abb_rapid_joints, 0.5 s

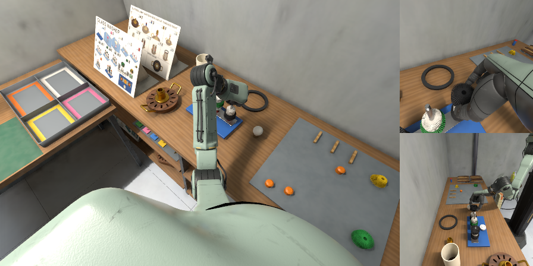R joints -44 30 101 -42 -106 84, 618 334 177, 33 25 -91, 61 -80 0, 32, tips 20 21 149, 20 90 150, 8 54 76, -14 52 67. Torso joints 658. Base. Camera 83 48 767, 42 38 -82, 67 -74 0
MoveAbsJ [-44.2,30.3,100.9,-41.7,-106.5,84.0], vmax, fine, tool0;
g_MoveTo 31.9;
Set_thumb [19.8,20.8,148.9];
Set_index [19.9,89.7,150.0];
Set_middle [8.2,53.9,76.1];
Set_ring [-13.9,52.0,67.3];
Set_torso [658.4];
Set_base [0.0,0.0,0.0];

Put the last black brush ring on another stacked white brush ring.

MoveAbsJ [-43.6,29.2,101.6,-41.1,-105.7,84.0], vmax, fine, tool0;
g_MoveTo 16.8;
Set_thumb [20.7,36.7,146.7];
Set_index [21.6,74.7,147.8];
Set_middle [8.2,53.2,75.8];
Set_ring [-13.8,52.1,67.4];
